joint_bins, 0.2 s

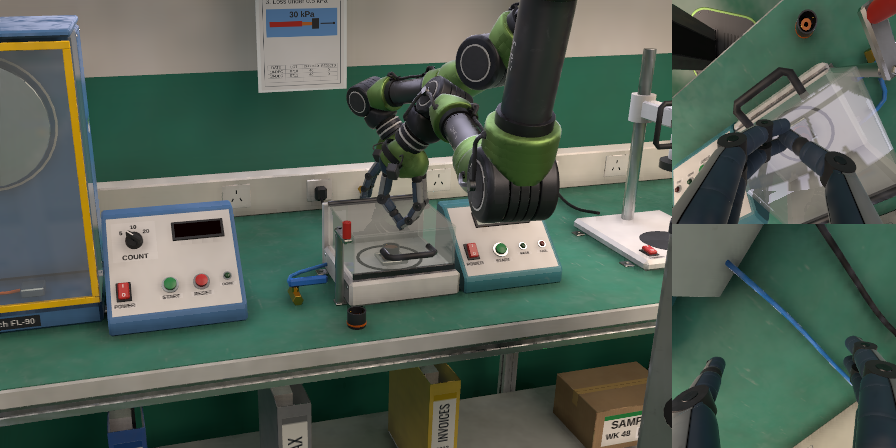R joints 18 38 40 -13 -116 -19, 568 -400 95, 0 0 -100, 100 0 0, 126, tips 0 -75 146, 12 74 147, -12 74 147. L joints -52 8 95 -33 -80 -124, 417 -117 155, 0 0 -100, 100 8 0, 0, tips 0 3 144, 12 -2 145, -12 -2 146. Torso joints 813. Camera -149 1103 636, 47 -81 -34, -87 -50 0

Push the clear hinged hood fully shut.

128 129 127 128 129 128 255 128 128 128 128 128 128 128 128 128 128 128 128 128 128 128 0 128 128 128 128 128 128 128 128 128 128
